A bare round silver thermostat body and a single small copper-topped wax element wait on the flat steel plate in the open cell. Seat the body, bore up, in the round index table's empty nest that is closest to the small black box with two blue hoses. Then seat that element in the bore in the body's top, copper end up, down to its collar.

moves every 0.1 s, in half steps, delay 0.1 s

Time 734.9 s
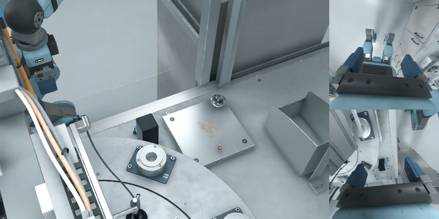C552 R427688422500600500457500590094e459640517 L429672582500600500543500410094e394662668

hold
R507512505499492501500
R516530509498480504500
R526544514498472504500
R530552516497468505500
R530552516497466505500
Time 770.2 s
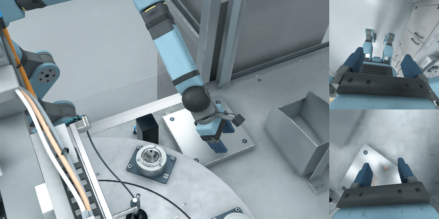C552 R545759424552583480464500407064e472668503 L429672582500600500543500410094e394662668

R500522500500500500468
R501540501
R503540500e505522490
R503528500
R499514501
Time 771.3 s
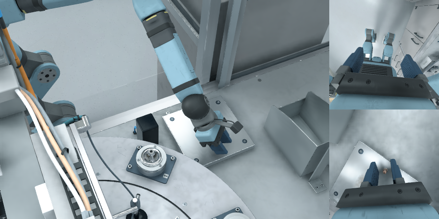C552 R545767424552583480464500407023e473673501 L429672582500600500543500410094e394662668

hold
hold
hold
R499470499500506500500
R497440497500514500500
R488418495500522500500
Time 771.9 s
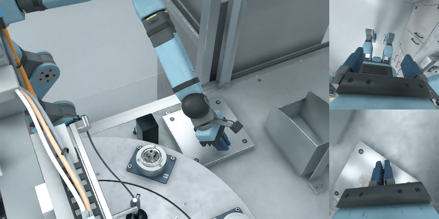C552 R545762423552583478460501408007e472669503 L429672582500600500543500410094e394662668

R478410490500528500500
R465412485500532500500
R457416482500534503500e478452533
R446422479500532503500e478460533
R438426475500532500500e480470534
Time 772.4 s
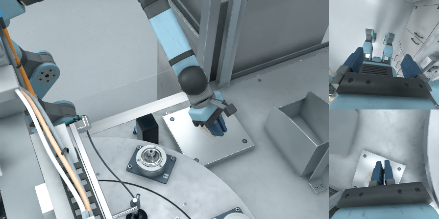C552 R536739420543583465437500423007e467655512 L429672582500600500543500410094e394662668

R431436473500534500500e481476533
R425444473499534501500e483482529
R420454470499532501500
R415462468501532501500
R411476467501534501500
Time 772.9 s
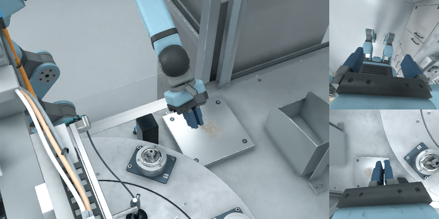C552 R518724413532583454418500443007e462650518 L429672582500600500543500410094e394662668

R410488468499534501500
R421502472499528501500
R437510478501522501500
R464510487501512501500
hold
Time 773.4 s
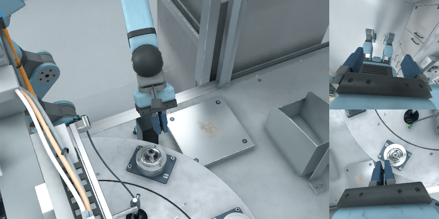C552 R495721405517583448405500469007e462651521 L429672582500600500543500410094e394662668

hold
hold
hold
R496502477
R491504454e514488455
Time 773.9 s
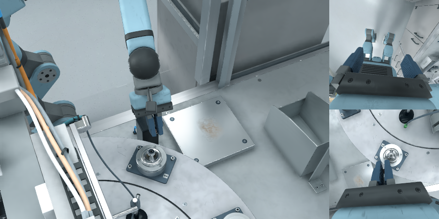C552 R494721403517583447405500470007e463651519 L429672582500600500543500410094e394662668

R492510449e516490448
R493512456e514496458
R494510476e509500474
R497508494e503502492
R500506500e501504501
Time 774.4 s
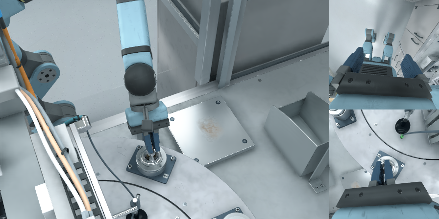C552 R493724394517583447405500469007e466650510 L429672582500600500543500410094e394662668

R501508501e501504499
R500508500500500500500
hold
hold
R501502501
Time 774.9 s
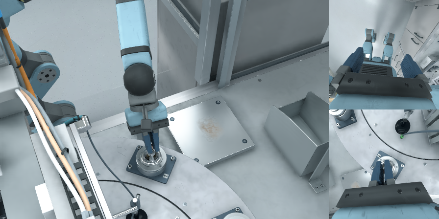C552 R493724394517583447405500469007e466650510 L429672582500600500543500410094e394662668

R501498501
R501498499
R500502500
R500506500
R500506500
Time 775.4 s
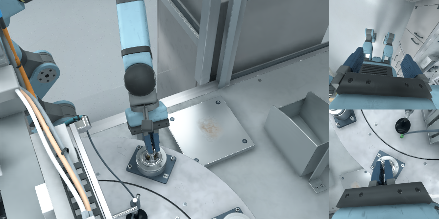C552 R493724394517583447405500469007e466650510 L429672582500600500543500410094e394662668

hold
hold
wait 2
R500506500
R500512500
R500512500
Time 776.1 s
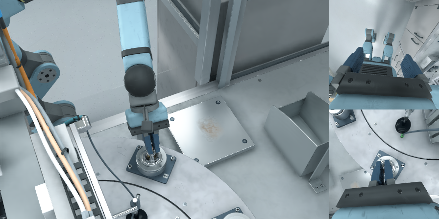C552 R493726394517583447405500470007e466651509 L429672582500600500543500410094e394662668

R500510500
R500506500
hold
hold
R500504500500500500529
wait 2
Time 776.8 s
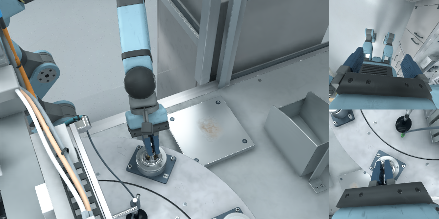C552 R493727394517583447405500470007e466651509 L429672582500600500543500410094e394662668

hold
hold
R500500500
R499496501
R498476507
R496454517
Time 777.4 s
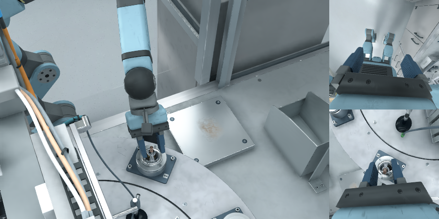C552 R493727394517583447405500470036e466650510 L429672582500600500543500410094e394662668

R489444536
R481448554
R481464557
R485480549
R491492526
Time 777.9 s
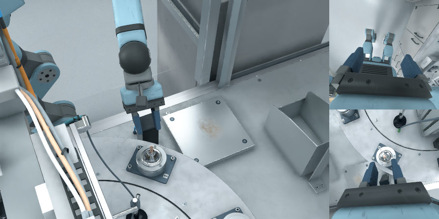C552 R489714406517583447405500469036e458646524 L429672582500600500543500410094e394662668

hold
R500502500
hold
hold
hold
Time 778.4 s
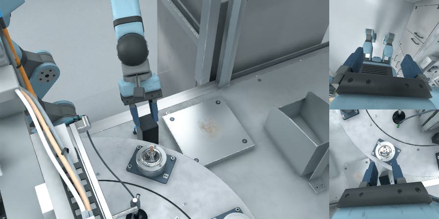C552 R488714408517583447405500469036e457646526 L429672582500600500543500410094e394662668

hold
hold
hold
hold
hold
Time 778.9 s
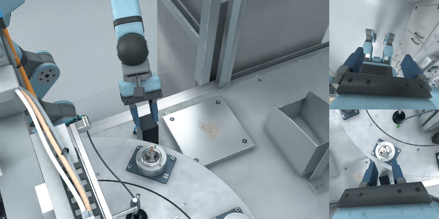C552 R488714408517583447405500469036e457646526 L429672582500600500543500410094e394662668

hold
hold
hold
hold
hold
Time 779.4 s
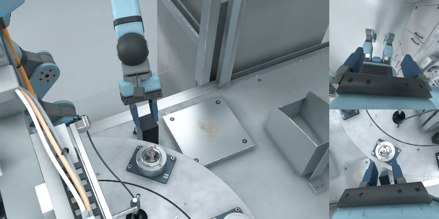C552 R488714408517583447405500469036e457646526 L429672582500600500543500410094e394662668

done
